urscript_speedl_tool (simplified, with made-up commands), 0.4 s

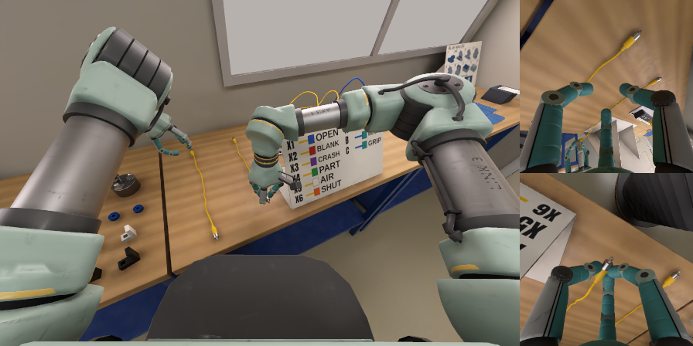R 16 436 319, 0 100 0, -92 0 -38, 7, tips 0 -16 146, 6 7 142, -6 7 142. L -288 392 515, 37 91 18, -26 -9 96, 45, tips 0 31 146, 27 -15 147, -26 -16 147. Base. Head 0 46. Camera 507, 0 72 69, 100 0 0

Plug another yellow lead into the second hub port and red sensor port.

right: speedl(in_tool([-0.056, 0.024, -0.071, -0.09, -0.16, -0.14]), a=5)
right: rq_move(242)
right: set_thumb([0.000, 0.000, 0.000])
right: set_index([0.000, 0.000, 0.000])
right: set_middle([0.000, 0.000, 0.000])
left: speedl(in_tool([0.000, 0.000, 0.000, 0.00, 0.00, 0.00]), a=5)
left: rq_move(175)
left: set_thumb([0.000, 0.000, 0.000])
left: set_index([0.000, 0.000, 0.000])
left: set_middle([0.000, 0.000, 0.000])
set_base([0.000, 0.000, 0.000])
set_head([0.00, 0.00])
